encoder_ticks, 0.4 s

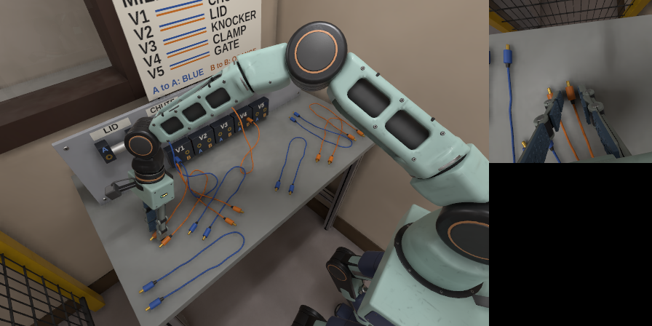R joints 4 60 46 76 -31 52 -49, 586 299 830, 0 25 -97, 100 0 0, 30. Torso joints 302. Camera 179 384 1420, 46 -51 -72, -77 -64 -4
2088,2725,2568,2911,1691,2645,1490,30,302

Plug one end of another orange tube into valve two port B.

2088,2725,2567,2913,1690,2641,1490,0,302
